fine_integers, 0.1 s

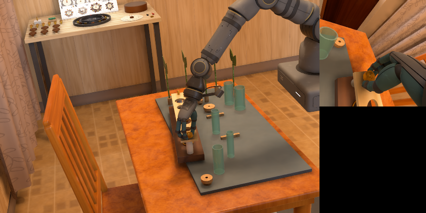R 581 197 111, 0 1 -100, 77 64 0, 21, tips 13 22 104, 18 56 106, 3 55 105. Base. Camera 752 1483 845, -6 -90 -43, -99 12 -11
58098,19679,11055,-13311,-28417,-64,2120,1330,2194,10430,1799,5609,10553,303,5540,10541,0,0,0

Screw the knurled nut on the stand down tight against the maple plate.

58057,19652,11006,-16454,-26745,77,610,1373,2979,10241,1742,5065,10426,326,5340,10492,17,7,-1
